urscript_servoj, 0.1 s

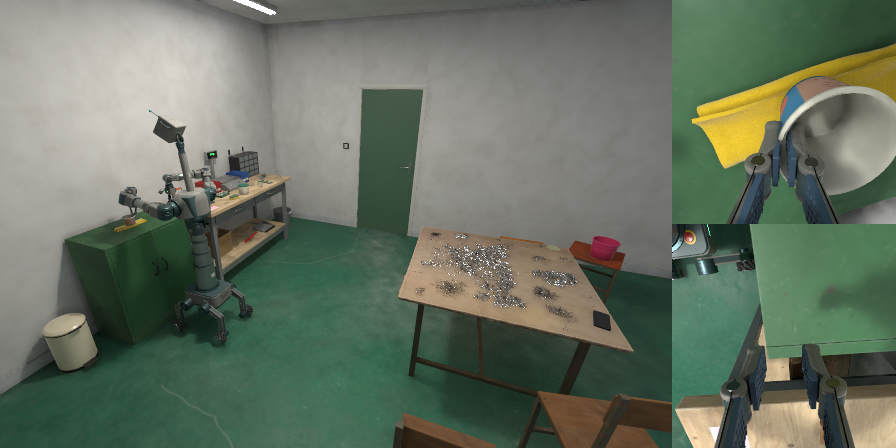R joints 118 50 -102 114 -74 89 -23, 434 -207 1042, 1 0 -100, 100 -7 1, 30. L joints 105 5 -107 57 102 -86 27, 616 38 976, 5 11 -99, 38 92 12, 3. Torso joints 334. Base. Camera -1779 1772 1958, 30 -87 -39, -94 -33 1
servoj([2.0521, 0.8641, -1.7863, 1.9976, -1.2851, 1.5612, -0.3974]) # right
rq_move(176) # right
servoj([1.8286, 0.0909, -1.8632, 0.9919, 1.7808, -1.5091, 0.4725]) # left
rq_move(246) # left
set_torso([0.334])
set_base([0.000, 0.000, 0.0000])

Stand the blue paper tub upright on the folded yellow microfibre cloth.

servoj([1.8205, 0.0900, -1.8642, 0.9923, 1.7739, -1.5003, 0.4750]) # left
rq_move(255) # left
set_base([0.000, 0.000, -0.0002])
